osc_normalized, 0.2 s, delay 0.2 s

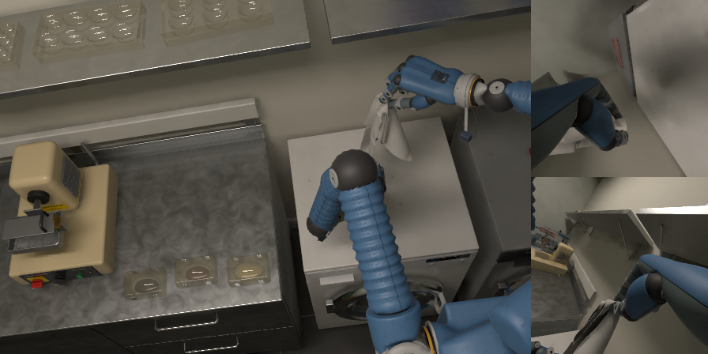R 717 196 536, 35 46 -82, 49 65 57, 0, tips 26 59 199, 31 84 201, 11 72 101, -19 69 90. L 705 268 179, 93 -12 -34, 12 99 0, 15, tips 27 -46 198, 29 -105 200, 11 -70 120, -18 -65 106. Camera -227 442 1847, 50 8 -86, -9 -99 -14

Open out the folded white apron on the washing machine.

[0.000, 0.000, 0.000, 0.000, 0.000, 0.000, 1.00, 0.000, 0.000, 0.000, 0.000, 0.000, 0.000, 0.000, 0.000, 0.000, 0.000, 0.000, 0.000, 0.000, 0.000, 0.000, 0.000, 0.000, 0.000, 0.93, 0.001, -0.018, 0.000, 0.002, 0.015, 0.000, 0.000, 0.000, 0.000, 0.000, 0.000, 0.000]
